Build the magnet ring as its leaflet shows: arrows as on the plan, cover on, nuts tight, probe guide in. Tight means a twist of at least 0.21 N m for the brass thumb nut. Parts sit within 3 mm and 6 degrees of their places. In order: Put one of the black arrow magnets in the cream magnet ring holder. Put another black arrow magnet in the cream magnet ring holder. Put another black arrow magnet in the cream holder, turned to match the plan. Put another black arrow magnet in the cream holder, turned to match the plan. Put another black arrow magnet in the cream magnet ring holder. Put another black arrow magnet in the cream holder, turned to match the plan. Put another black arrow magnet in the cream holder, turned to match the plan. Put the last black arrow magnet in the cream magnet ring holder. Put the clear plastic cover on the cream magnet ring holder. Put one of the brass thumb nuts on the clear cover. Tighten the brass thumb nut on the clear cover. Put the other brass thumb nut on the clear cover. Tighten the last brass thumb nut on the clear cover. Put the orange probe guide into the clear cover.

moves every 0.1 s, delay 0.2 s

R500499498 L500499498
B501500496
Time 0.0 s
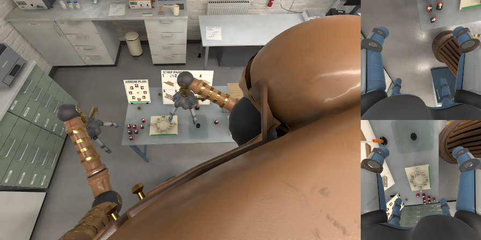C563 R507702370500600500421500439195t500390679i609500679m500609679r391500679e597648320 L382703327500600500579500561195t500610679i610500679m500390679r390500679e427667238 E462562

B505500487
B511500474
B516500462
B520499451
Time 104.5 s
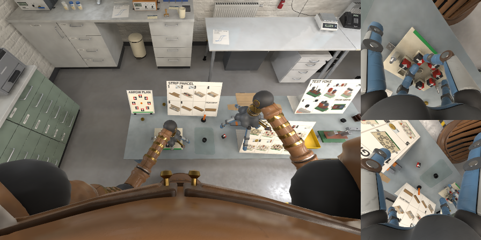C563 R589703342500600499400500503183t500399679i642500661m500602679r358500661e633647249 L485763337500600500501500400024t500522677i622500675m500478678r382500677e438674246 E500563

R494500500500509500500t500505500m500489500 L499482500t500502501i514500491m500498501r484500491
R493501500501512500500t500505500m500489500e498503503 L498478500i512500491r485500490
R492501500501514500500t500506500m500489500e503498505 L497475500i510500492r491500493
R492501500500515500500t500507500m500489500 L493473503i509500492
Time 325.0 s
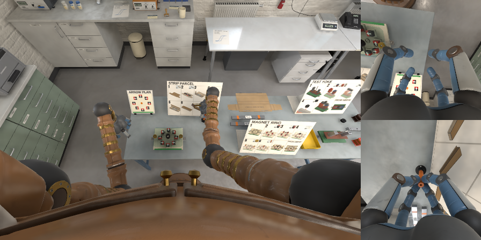C563 R550752390499600500570500571010t500485678i516500678m500515678r486500679e538665287 L404725342500600500438500421060t500540679i540500679m500460679r460500679e437674245 E500563

R500480498
R500478498
R498476497
R495475495
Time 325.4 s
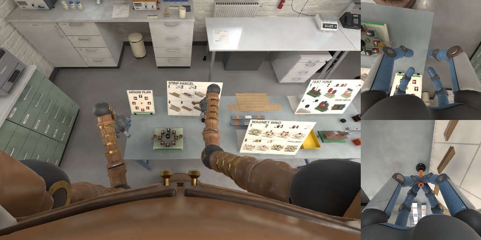C563 R549744390499600500570500571010t500485678i516500678m500515678r486500679e537665285 L404725342500600500438500421060t500540679i540500679m500460679r460500679e437674245 E500563

R489476492
R482479489
R477485486
R475491484
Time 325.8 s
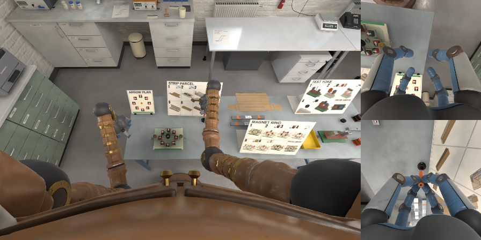C563 R547734388499600501570500571010t500485678i516500678m500515678r486500679e537666283 L404725342500600500438500421060t500540679i540500679m500460679r460500679e437674245 E500563

R474496483
R473499484
R473500483
R473500483500499500500
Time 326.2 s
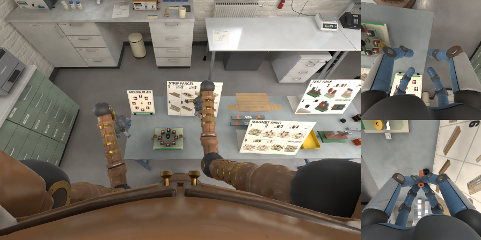C563 R534729381500600501570500571010t500485678i516500678m500515678r486500679e537668275 L404725342500600500438500421060t500540679i540500679m500460679r460500679e437674245 E500563

R473500483
R474500483e496501491
R473499483
R473499482
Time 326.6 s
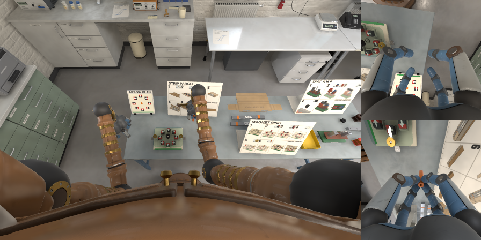C563 R523730375500600501570499572010t500485678i516500678m500515678r486500679e538669271 L404725342500600500438500421060t500540679i540500679m500460679r460500679e437674245 E500563

R474500483
R473500483
R473500483
R473500483
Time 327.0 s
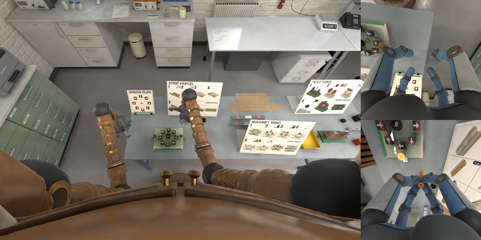C563 R511730368500600501570499572010t500485678i516500678m500515678r486500679e538670266 L404725342500600500438501421060t500540679i540500679m500460679r460500679e437674245 E500563

R473500483
R474500484
R475499484
R475500484
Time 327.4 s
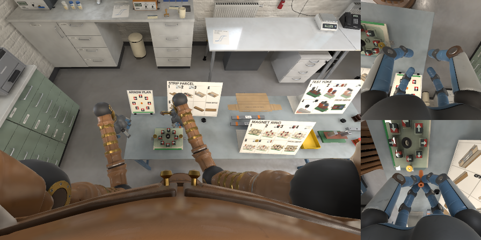C563 R498730360500600501570499572010t500485678i516500678m500515678r486500679e538671264 L404725342500600500438500421060t500540679i540500679m500460679r460500679e437674245 E500563

R478501486
R480502487
R483503488
R485504490
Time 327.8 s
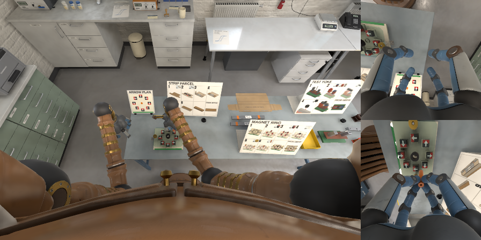C563 R487731354500600501570499572010t500485678i516500678m500515678r486500679e536671262 L404725342500600500438501421060t500540679i540500679m500460679r460500679e438674245 E500563

R488504491
R490504492
R492503494
R494502495
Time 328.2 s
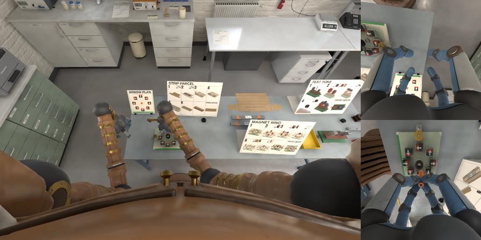C563 R479733350500600500570500572010t500485678i516500678m500515678r486500679e535670261 L405725342500600500438501421060t500540679i540500679m500460679r460500679e438674245 E500563

R497502496
R498501497
hold
hold
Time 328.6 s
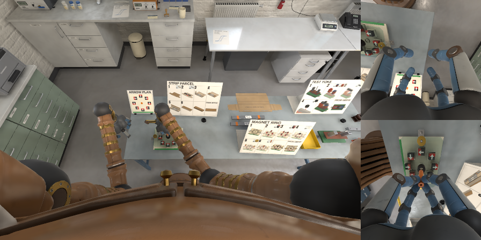C563 R476734348500600500570500572010t500485678i516500678m500515678r486500679e534670261 L405725342500600500438501421060t500540679i540500679m500460679r460500679e438674245 E500563

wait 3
R501500499
hold
Ri483500491r518499490
hold
